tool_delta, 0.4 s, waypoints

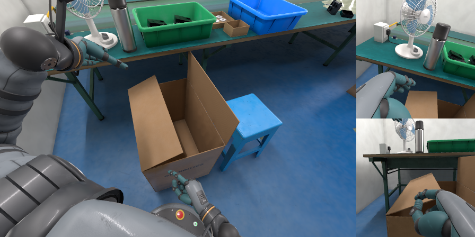R -17 599 111, -72 64 24, -7 -42 91, 0, tips 33 78 94, 29 110 121, 5 40 64, -10 38 59, -22 37 55. L -194 241 400, 52 68 52, 71 -1 -70, 96, tips 15 12 123, 21 -106 124, 4 -106 125, -13 -107 122, -28 -104 102. Camera 1162, 0 80 59, 100 0 0

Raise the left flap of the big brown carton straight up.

R435506548494498515500t500500500i501501499m500501500r500500501l500499500 L500501500500500500500
